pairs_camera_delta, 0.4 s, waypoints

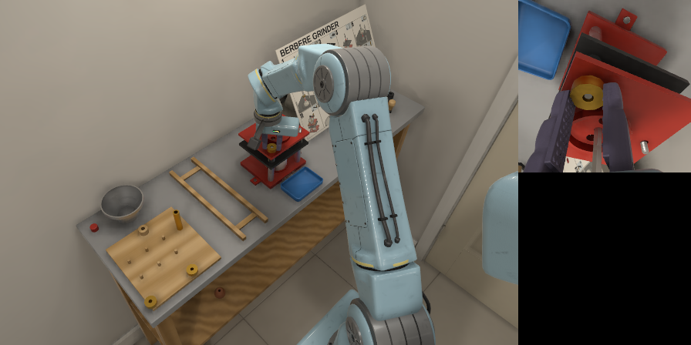R 22 -75 1083, 0 67 74, -99 -11 10, 25. Base. Camera 1705, 0 -67 -74

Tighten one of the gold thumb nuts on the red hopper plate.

position x=+5 y=-6 z=+6 rotation rx=+0.0 ry=+33.1 rz=+36.7 grip=-25 | base forward=+0 left=+0 turn_left=+0.0
